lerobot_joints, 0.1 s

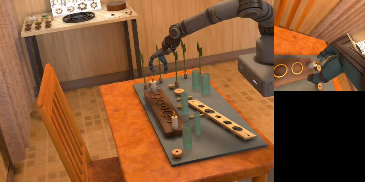R joints -51 56 -71 109 66 27 -8, 534 -93 169, 0 0 -100, 75 -67 0, 50, tips 12 8 104, 18 71 105, 4 71 105. Torso joints 572. Base. Camera 752 1483 845, -6 -90 -43, -99 12 -11
{"j1.pos": -50.6, "j2.pos": 56.1, "j3.pos": -70.6, "j4.pos": 109.1, "j5.pos": 65.6, "j6.pos": 26.9, "j7.pos": -7.5, "grip.pos": 62, "thumb_x.pos": 12.5, "thumb_y.pos": 8.1, "thumb_z.pos": 104.4, "index_x.pos": 17.9, "index_y.pos": 70.9, "index_z.pos": 105.0, "middle_x.pos": 3.7, "middle_y.pos": 70.9, "middle_z.pos": 105.1, "t1.pos": 572.3, "forward.pos": 0.0, "left.pos": 0.0, "turn_left.pos": 0.0}

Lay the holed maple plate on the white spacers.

{"j1.pos": -61.1, "j2.pos": 66.0, "j3.pos": -79.5, "j4.pos": 109.8, "j5.pos": 61.2, "j6.pos": 36.8, "j7.pos": 14.1, "grip.pos": 66, "thumb_x.pos": 12.5, "thumb_y.pos": 6.9, "thumb_z.pos": 104.4, "index_x.pos": 17.9, "index_y.pos": 72.1, "index_z.pos": 105.0, "middle_x.pos": 3.7, "middle_y.pos": 72.6, "middle_z.pos": 105.0, "t1.pos": 572.7, "forward.pos": 0.2, "left.pos": 0.1, "turn_left.pos": 0.0}
